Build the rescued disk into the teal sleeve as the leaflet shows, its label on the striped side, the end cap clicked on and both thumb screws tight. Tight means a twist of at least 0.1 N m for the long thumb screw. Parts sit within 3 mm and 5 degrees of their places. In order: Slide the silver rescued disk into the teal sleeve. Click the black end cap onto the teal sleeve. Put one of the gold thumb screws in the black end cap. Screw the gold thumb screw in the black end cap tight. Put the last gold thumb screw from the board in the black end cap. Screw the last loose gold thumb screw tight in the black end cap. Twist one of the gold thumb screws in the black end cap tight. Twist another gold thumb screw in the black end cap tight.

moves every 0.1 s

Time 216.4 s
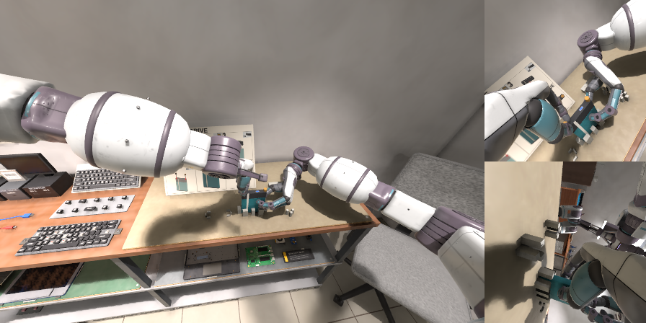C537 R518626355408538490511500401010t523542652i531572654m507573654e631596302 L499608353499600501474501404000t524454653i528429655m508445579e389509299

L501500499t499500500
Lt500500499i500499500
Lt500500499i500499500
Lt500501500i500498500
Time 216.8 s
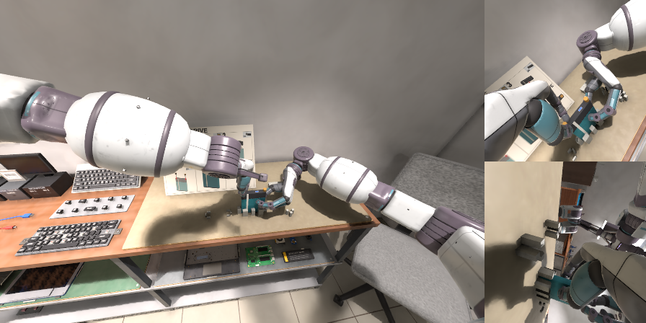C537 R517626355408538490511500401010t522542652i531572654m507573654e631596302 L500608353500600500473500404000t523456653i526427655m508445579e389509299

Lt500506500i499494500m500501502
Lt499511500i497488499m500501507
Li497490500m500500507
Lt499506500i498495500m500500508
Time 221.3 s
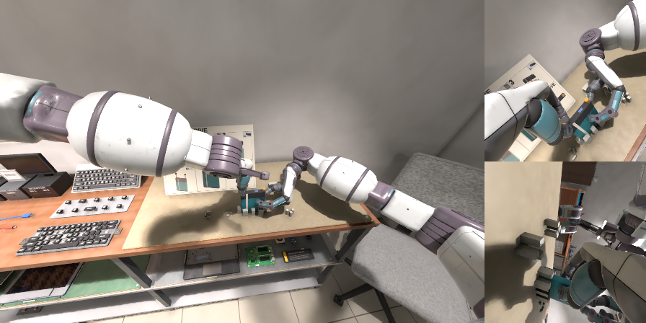C537 R517626355408538490511500401010t523542652i531572654m507573654e631596303 L499608353500600500477500403000t523456653i525429655m509446580e390509299

Lt500500499i500500499
Lt500502500i499498500
Lt499507500i498492500m500500503
Lt498513500i498487500m500503505
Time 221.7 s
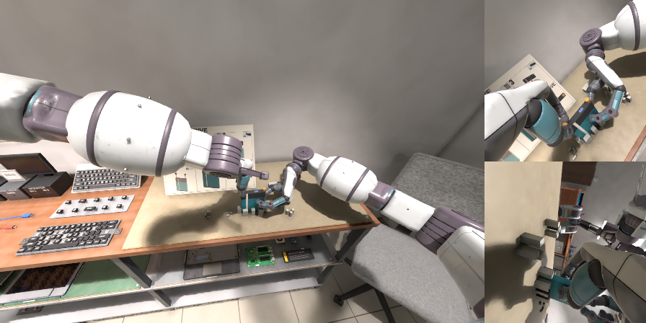C537 R517626355408538490511500401010t523542652i531572654m507573654e631596303 L499608353499600500477500403002t523459653i524426655m509446581e389509299

Lt498511500m500500508
Lt499505500i499495500m500500505
Lm500499503
L500500500500499500500t500497500m500499505
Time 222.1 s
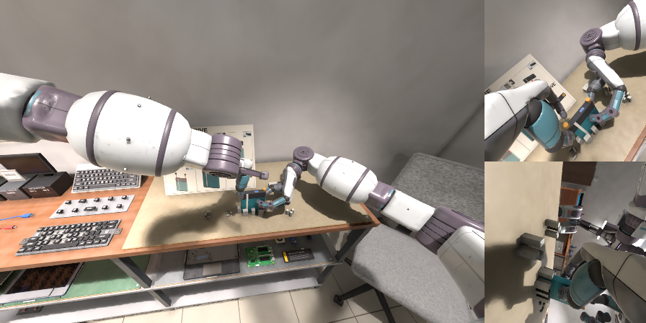C537 R517626355408538490511500401010t523542652i531572654m507573654e631596302 L499608353499600500478500403017t522468653i523416655m509447588e389509299

L500500500500495500500t500496500i501504500
L501500500500490500500
L501500500500482500500t500501500i499500500
L501500499500474500500t500494499i500506499m500500499e520498512
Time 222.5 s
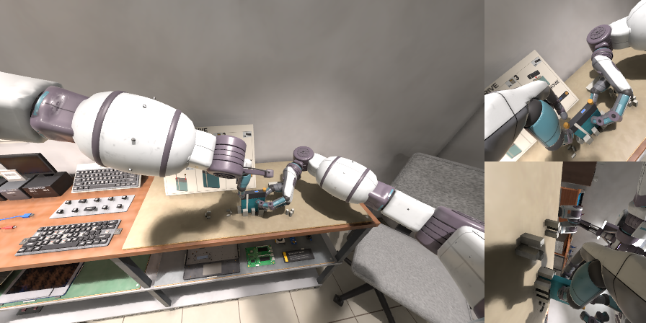C537 R517626355408538490511500401010t523542652i531572654m507573654e631596303 L499608353500600499491499400012t522465653i523419655m509446592e392509301

L500500499500468500500t500501500i500501500m500500501
L501499499500466500500t500500501i500501500m500500501
L501499500500466501500t500491498i501509498m500500498
L500500500500466502500t500501500i500500501m499500500
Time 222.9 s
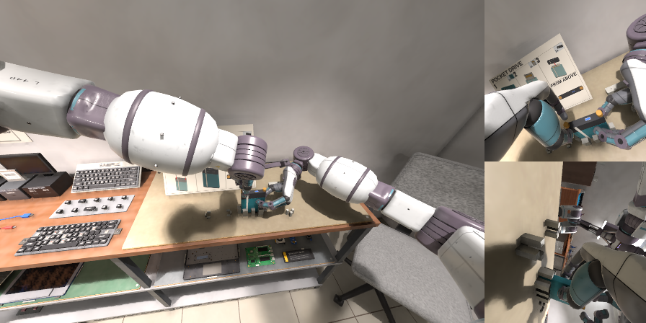C537 R517626355408538490511500401010t523542652i531572654m507573654e631596302 L499607353502600499536499407007t522462653i524423654m509446592e402510306

L500500499500467502500t500498500i500501500
L501500499500469501500t499505501i499495501m500500502e530502512
L501500499500476501500t500502501
L500500500500484501500
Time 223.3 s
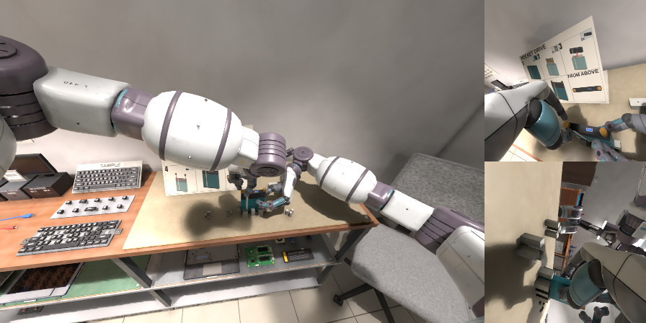C537 R517627356408537490511500401010t523542652i531572654m507573654e631596303 L499608354501600500570499429009t521463653i523421655m508446593e413512312

L500502499499492501500
hold
hold
hold
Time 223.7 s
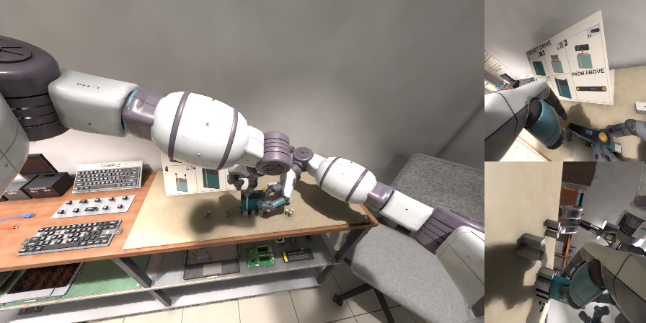C537 R517627355408538489511500401010t523542652i531572654m507573654e631597303 L499609353501600499575499434010t521464653i523421655m509446593e415513313

L499500499
L498501500t500498500i500501500
Lt500494500i500504500
hold
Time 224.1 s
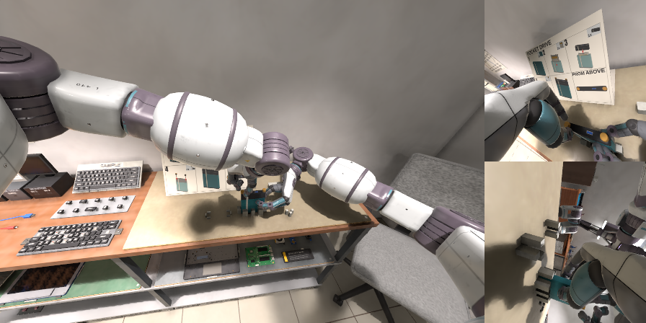C537 R517627355408538490511500401010t523542652i531572654m507573654e631597303 L498609353500600499575499434007t521461653i523422655m509446593e415513313

Lt500495500i501505500
Lt500495500i501505500
Li501505500
Lt500499500i500501500
Lt501490497i501509497m500500498
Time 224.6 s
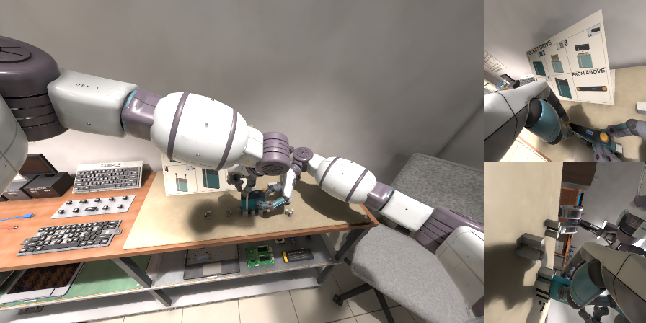C537 R517627355408538490511500401010t523542652i531572654m507573654e631597303 L498609353500600499575499434000t521457654i524427655m509446593e415513313

Lt502481493i503519493m500501496
Lt503475490i504524490
L500499500500502500500m500500496
L500499500500512500500t503475491i504525490m500500496
